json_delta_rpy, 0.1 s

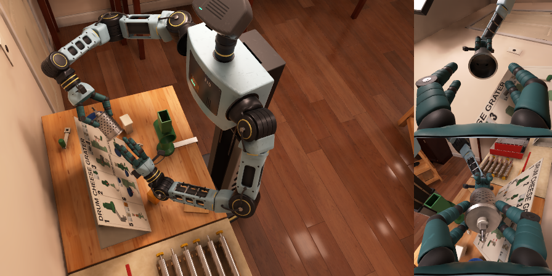R 455 -94 335, -29 74 -61, 95 30 -10, 40, tips 19 -28 130, 19 28 130, -19 28 131, -19 -29 131. L 420 -7 266, 31 -75 59, 4 -60 -80, 86, tips 18 51 131, 19 -51 131, -19 -51 131, -19 50 131. Base. Camera 548 602 1301, -33 -41 -85, -86 51 8

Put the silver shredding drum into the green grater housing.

{"right": {"grip": 0.22}, "left": {"position": {"x": 2.7, "y": -5.9, "z": 4.7}, "rotation": {"roll": 0.1, "pitch": -0.4, "yaw": 0.3}}}
